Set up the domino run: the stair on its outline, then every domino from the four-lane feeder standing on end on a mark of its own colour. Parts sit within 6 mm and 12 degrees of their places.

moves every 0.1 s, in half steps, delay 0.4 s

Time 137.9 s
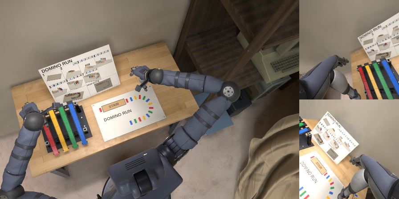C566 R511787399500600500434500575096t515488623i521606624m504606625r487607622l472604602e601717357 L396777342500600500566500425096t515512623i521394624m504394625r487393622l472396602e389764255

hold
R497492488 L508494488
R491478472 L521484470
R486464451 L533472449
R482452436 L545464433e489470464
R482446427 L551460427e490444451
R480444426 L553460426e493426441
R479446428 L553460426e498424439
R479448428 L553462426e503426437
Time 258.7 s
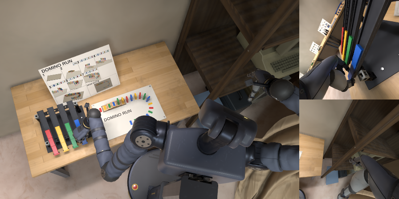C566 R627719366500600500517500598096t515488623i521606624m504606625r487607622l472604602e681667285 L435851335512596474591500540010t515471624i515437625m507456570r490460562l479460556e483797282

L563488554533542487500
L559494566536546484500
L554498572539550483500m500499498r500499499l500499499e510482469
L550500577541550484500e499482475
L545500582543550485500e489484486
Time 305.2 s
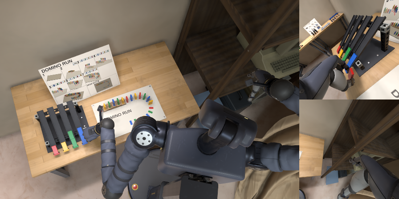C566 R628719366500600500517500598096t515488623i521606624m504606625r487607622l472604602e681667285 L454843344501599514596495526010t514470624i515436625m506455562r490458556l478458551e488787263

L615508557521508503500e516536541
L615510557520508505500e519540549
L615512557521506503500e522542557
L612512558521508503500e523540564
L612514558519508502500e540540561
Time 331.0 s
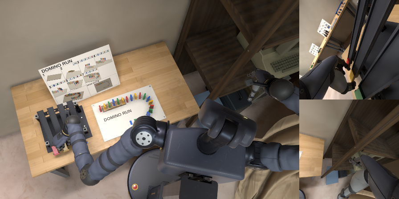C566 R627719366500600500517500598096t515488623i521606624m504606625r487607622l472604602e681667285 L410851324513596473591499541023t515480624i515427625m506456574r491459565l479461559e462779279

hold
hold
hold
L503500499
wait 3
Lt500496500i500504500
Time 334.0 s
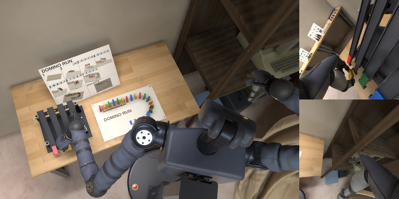C566 R627719366500600500517500598096t515488623i521606624m504606625r487607622l472604602e681667285 L422842324514598487597489520010t515471624i515437625m506456567r490459559l479460553e475778263

L611508555528532489500e541502480
L610508557528532489500
L610508557528534489500
L609510559528534489500
L609510559526532488500
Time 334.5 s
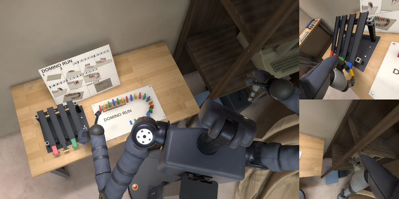C566 R627719366500600500517500598096t515488623i521606624m504606625r487607622l472604602e681667285 L452842338522597505597479485010t515471624i515437625m506456563r490458556l479458551e487777254

L609510559526532488500
L609512559528534489500e507512508
L607514558528534489500e471504515
L609516554528534489500e449506527
L603520549526534488500e461516530
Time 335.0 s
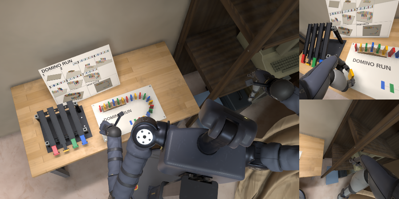C566 R627719366500600500517500598096t515488623i521606624m504606625r487607622l472604602e681667285 L483843355535592519584478451010t515471624i515437625m506456563r490458556l479458551e496780253

L592524544526532488500e475522534
L576530536528532489500
L558532528528534489500
L537530520524532492500
L521524512519526493500
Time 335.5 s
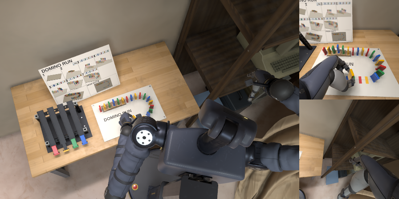C566 R627719366500600500517500598096t515488623i521606624m504606625r487607622l472604602e681667285 L512848369551581528563486423010t515471624i515437625m506456563r490458556l479458551e488784260

L508516506512516494500
L502508501506506496500
hold
hold
hold
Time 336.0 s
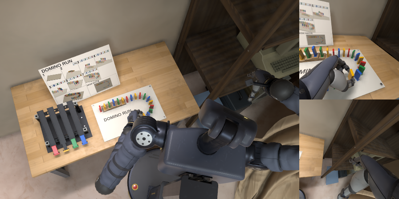C566 R627719366500600500517500598096t515488623i521606624m504606625r487607622l472604602e682667285 L522854374564571528541499409010t515471624i515437625m506456563r490458556l479458551e476786270

L502512505
L504522506503500499500
L505522504
L502516501500500500500
L500508500t500489497m500499499r499499499
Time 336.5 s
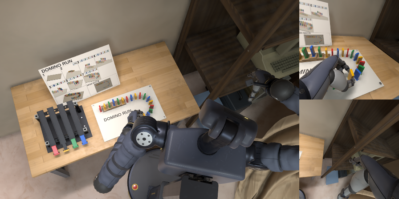C566 R628719366500600500517500598096t515488623i521606624m504606625r487607622l472604602e681667285 L523855374565571529541500409010t515471624i515437625m506456563r490458556l479458551e476786271

hold
hold
hold
Lt500495499i501506499
Lt500499500i500499500
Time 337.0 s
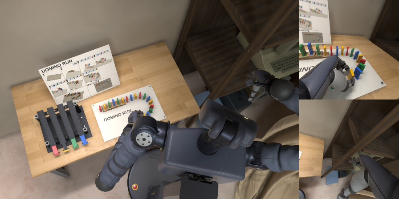C566 R628719366500600500517500598096t515488623i521606624m504606625r487607622l472604602e681667285 L523858375565570530540501409011t516471624i515437625m506455562r490457556l478458551e478788272

Lt500501500i500498500
Lt500503500i500497500
Lt500504500i500497500
Lt500507500i500493500m500501503r500501502l500501501
Lt500505500m500502507r500502506l501503503
Lm500501508r500501504l501502505
Li500498500m500501507r500501503l500501503
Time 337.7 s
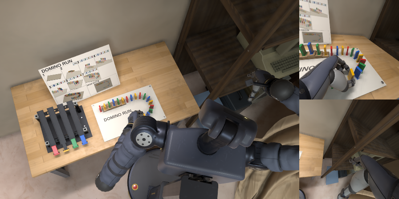C566 R627719366500600500517500598096t515488623i521606624m504606625r487607622l472604602e681667285 L523858375565570529540501409015t516474624i515434625m506455562r490457556l478458551e478788272

Lm500500505r500501505l500500502
L496496498l500500502
L491490496r500500504
L480480491m500500501l500500502
L468470487t499500500
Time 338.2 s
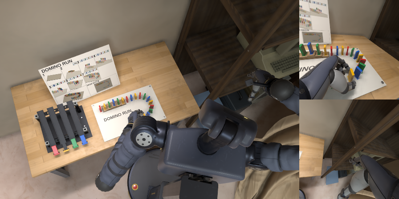C566 R627719366500600500517500598096t515488623i521606624m504606625r487607622l472604602e681667285 L523858375565570529540501409023t516479624i515427625m507457571r490459561l478461555e478788272

L451466477497496501500l501500502
L433464468489488504500
L419466461481478507500
L408472456476470508500l500500501
L403478452472464511500
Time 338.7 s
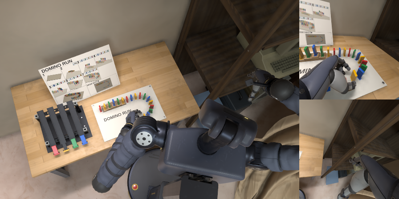C566 R628719366500600500517500598096t515488623i521606624m504606625r487607622l472604602e681667285 L519854373565570529540501409023t516480624i515427625m507457574r490460566l478461558e474784270

L400482450472462513500
L398484449470462512500e514464467
L398486449471462510500
L397486451471462510500e517484479
L397488451470464512500e529506485
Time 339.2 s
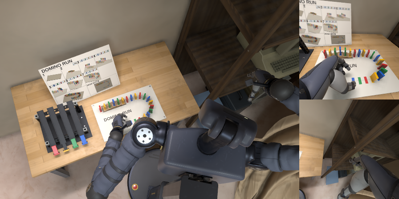C566 R627719366500600500517500598096t515488623i521606624m504606625r487607622l472604602e681667285 L493846361551581529563487423023t515480624i515427625m507457574r490460566l479461560e474768256

L398488449470464512500e547530489
L400488450470462512500e555552500
L400488450470462512500e536552513
L400490450470462512500e513546524
L395492450468462511500e502550537
